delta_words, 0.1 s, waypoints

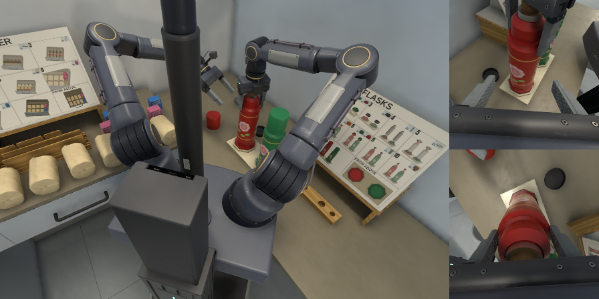R 128 580 786, 0 100 0, 96 0 29, 78. L 30 580 839, 71 59 -39, -48 0 -88, 89. Base. Camera 819, 3 73 68, 100 -4 0

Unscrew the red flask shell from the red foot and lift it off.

R left 1 up 62 tipaway 0 close 12 L right 0 B501500500
